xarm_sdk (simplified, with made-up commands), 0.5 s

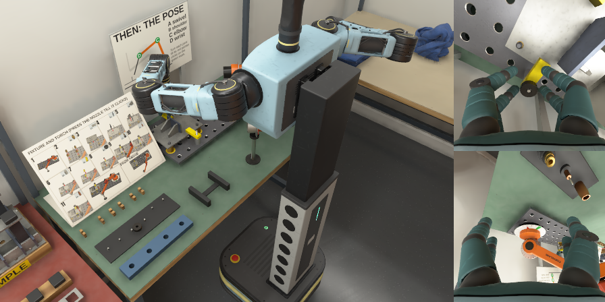R 251 -419 1041, 41 29 -87, -58 81 0, 112, tips 19 -66 131, 19 66 131, -19 66 131, -19 -66 131. L 535 109 959, 0 0 -100, -54 84 0, 35, tips 19 26 131, 19 -26 131, -19 -25 131, -19 26 131. Base. Camera -520 880 1987, 48 -52 -70, -74 -68 -1
right.set_servo_cartesian([251.3, -419.4, 1040.9, -180.0, 30.0, -144.3])
right.set_gripper_position(850)
right.move_thumb(18.6, -65.9, 131.1)
right.move_index(18.6, 65.8, 131.2)
right.move_middle(-18.6, 65.7, 131.2)
right.move_ring(-18.6, -65.8, 131.2)
left.set_servo_cartesian([534.7, 109.2, 958.9, 179.7, -0.1, -147.5])
left.set_gripper_position(267)
left.move_thumb(18.7, 25.7, 131.2)
left.move_index(18.6, -25.5, 131.1)
left.move_middle(-18.6, -25.4, 131.3)
left.move_ring(-18.6, 25.6, 130.8)
base.move(0.0, 0.0, 0.0)

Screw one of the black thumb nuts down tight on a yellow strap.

right.set_servo_cartesian([251.3, -419.2, 1040.9, -179.9, 29.9, -144.3])
right.move_thumb(18.6, -65.8, 131.2)
right.move_index(18.6, 65.7, 131.2)
right.move_ring(-18.6, -65.7, 131.2)
left.set_servo_cartesian([553.1, 100.4, 958.4, 179.8, 0.1, -81.2])
left.move_thumb(18.7, 25.4, 131.4)
left.move_index(18.6, -25.7, 131.4)
left.move_middle(-18.6, -25.7, 131.2)
left.move_ring(-18.6, 25.8, 131.0)
base.move(0.0, -0.1, 0.0)
